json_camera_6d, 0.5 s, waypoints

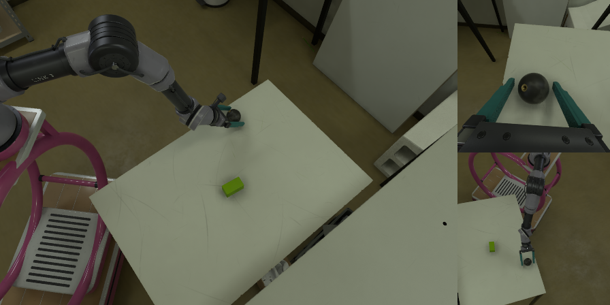R 24 -147 1266, 59 -8 80, 58 73 -35, 80. Camera 1828, 0 -43 -90
{"arm": {"position": [0.024, -0.147, 1.266], "rotation": [0.561, -0.674, -0.481, 0.580, 0.734, -0.352], "gripper": 0.080}}

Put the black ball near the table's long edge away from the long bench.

{"arm": {"position": [0.005, -0.144, 1.239], "rotation": [0.565, -0.666, -0.487, 0.568, 0.742, -0.356], "gripper": 0.080}}
